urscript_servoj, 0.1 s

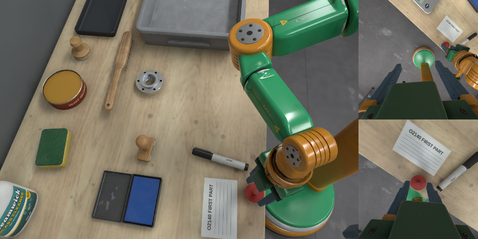R joints 76 30 -81 107 71 -95 90, 369 -87 41, 13 -3 -99, -26 -97 -1, 40. L joints 125 13 -93 64 119 -109 55, 378 68 270, 0 0 -100, 0 -100 0, 80. Torso joints 843. Camera 538 -75 628, -21 -38 -90, -81 59 -6
servoj([1.3269, 0.5151, -1.4218, 1.8602, 1.2415, -1.6494, 1.5690]) # right
rq_move(127) # right
servoj([2.1746, 0.2282, -1.6169, 1.1094, 2.0712, -1.9015, 0.9561]) # left
rq_move(0) # left
set_torso([0.843])

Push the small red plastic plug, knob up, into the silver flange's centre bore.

servoj([1.3020, 0.5183, -1.4382, 1.8585, 1.2098, -1.6264, 1.5682]) # right
servoj([2.1750, 0.2294, -1.6168, 1.1118, 2.0716, -1.9016, 0.9572]) # left
